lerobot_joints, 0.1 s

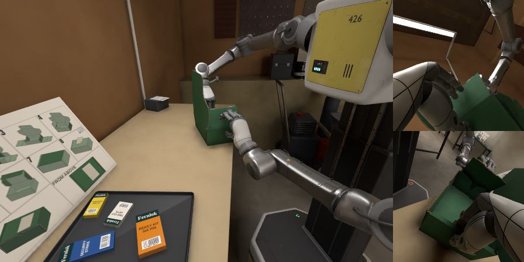R joints 16 84 -42 99 -59 60 86, 418 -392 910, 0 0 -100, -3 100 0, 3, tips 16 36 135, 25 55 136, 6 56 134, -11 57 131. L joints 19 24 -74 105 31 30 -7, 400 -164 953, 26 -95 -17, -4 17 -98, 57, tips 11 -7 133, 26 -85 138, 7 -75 136, -11 -74 131. Torso joints 784. Camera 636 527 1263, -14 -89 -43, -98 17 -4
{"right_j1.pos": 15.5, "right_j2.pos": 84.0, "right_j3.pos": -41.9, "right_j4.pos": 98.7, "right_j5.pos": -58.6, "right_j6.pos": 59.9, "right_j7.pos": 86.3, "right_grip.pos": 3, "right_thumb_x.pos": 16.1, "right_thumb_y.pos": 36.1, "right_thumb_z.pos": 134.7, "right_index_x.pos": 25.4, "right_index_y.pos": 54.7, "right_index_z.pos": 135.9, "right_middle_x.pos": 5.6, "right_middle_y.pos": 56.0, "right_middle_z.pos": 134.1, "right_ring_x.pos": -11.0, "right_ring_y.pos": 56.6, "right_ring_z.pos": 131.3, "left_j1.pos": 19.4, "left_j2.pos": 23.7, "left_j3.pos": -73.5, "left_j4.pos": 105.2, "left_j5.pos": 30.6, "left_j6.pos": 30.3, "left_j7.pos": -7.1, "left_grip.pos": 55, "left_thumb_x.pos": 11.5, "left_thumb_y.pos": -6.9, "left_thumb_z.pos": 133.4, "left_index_x.pos": 26.2, "left_index_y.pos": -84.7, "left_index_z.pos": 138.4, "left_middle_x.pos": 6.6, "left_middle_y.pos": -75.5, "left_middle_z.pos": 136.0, "left_ring_x.pos": -11.4, "left_ring_y.pos": -73.8, "left_ring_z.pos": 131.2, "t1.pos": 784.3}

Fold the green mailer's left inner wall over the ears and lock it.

{"right_j1.pos": 15.4, "right_j2.pos": 83.2, "right_j3.pos": -42.2, "right_j4.pos": 97.9, "right_j5.pos": -58.9, "right_j6.pos": 59.8, "right_j7.pos": 85.9, "right_grip.pos": 0, "right_thumb_x.pos": 22.0, "right_thumb_y.pos": 77.9, "right_thumb_z.pos": 114.5, "right_index_x.pos": 19.0, "right_index_y.pos": 31.4, "right_index_z.pos": 123.8, "right_middle_x.pos": 5.5, "right_middle_y.pos": 47.5, "right_middle_z.pos": 129.8, "right_ring_x.pos": -11.1, "right_ring_y.pos": 50.6, "right_ring_z.pos": 128.6, "left_j1.pos": 19.4, "left_j2.pos": 23.5, "left_j3.pos": -73.5, "left_j4.pos": 105.1, "left_j5.pos": 30.7, "left_j6.pos": 30.3, "left_j7.pos": -7.0, "left_grip.pos": 49, "left_thumb_x.pos": 11.5, "left_thumb_y.pos": -7.9, "left_thumb_z.pos": 133.4, "left_index_x.pos": 25.1, "left_index_y.pos": -76.7, "left_index_z.pos": 137.4, "left_middle_x.pos": 6.7, "left_middle_y.pos": -72.0, "left_middle_z.pos": 135.2, "left_ring_x.pos": -11.4, "left_ring_y.pos": -73.1, "left_ring_z.pos": 130.9, "t1.pos": 783.7}
